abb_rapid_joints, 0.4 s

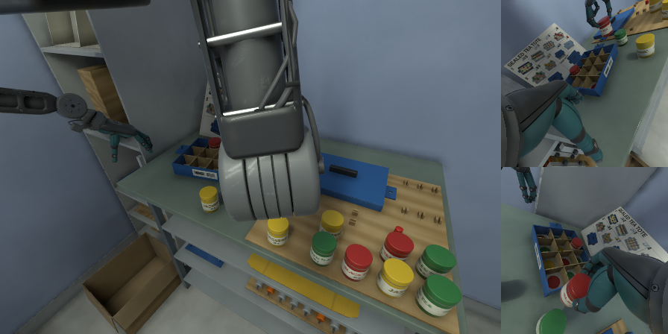R joints -21 12 -9 114 26 -58 -31, 372 -164 157, 0 0 -100, 78 62 0, 48, tips 15 13 124, 24 76 126, 6 76 125, -10 42 56. L joints -27 48 -20 111 45 -32 -23, 303 245 114, 0 0 -100, -71 71 0, 96, tips 15 12 123, 21 -106 124, 4 -106 125, -13 -107 122. Torso joints 611. Base. Camera -242 -350 532, 77 23 -59, 26 -97 -5
T_ROB_R: MoveAbsJ [-20.9,12.3,-8.6,113.8,26.2,-58.1,-30.8], vmax, fine, tool0;
T_ROB_R: g_MoveTo 47.6;
T_ROB_R: Set_thumb [15.3,13.5,124.3];
T_ROB_R: Set_index [23.8,76.3,125.5];
T_ROB_R: Set_middle [6.3,75.9,125.0];
T_ROB_R: Set_ring [-10.0,42.2,55.6];
T_ROB_L: MoveAbsJ [-26.7,47.8,-20.1,111.3,45.3,-31.9,-23.4], vmax, fine, tool0;
T_ROB_L: g_MoveTo 96.0;
T_ROB_L: Set_thumb [15.1,12.0,123.1];
T_ROB_L: Set_index [21.1,-105.7,124.2];
T_ROB_L: Set_middle [4.0,-106.2,125.3];
T_ROB_L: Set_ring [-12.5,-106.9,121.5];
Set_torso [610.9];
Set_base [0.0,0.0,0.0];

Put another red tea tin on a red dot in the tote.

T_ROB_R: MoveAbsJ [-9.2,12.7,-21.1,106.2,20.0,-57.5,-19.6], vmax, fine, tool0;
T_ROB_R: g_MoveTo 33.2;
T_ROB_R: Set_thumb [16.1,28.5,122.4];
T_ROB_R: Set_index [22.8,68.7,124.6];
T_ROB_R: Set_middle [6.3,69.1,123.4];
T_ROB_R: Set_ring [-9.9,41.8,56.4];
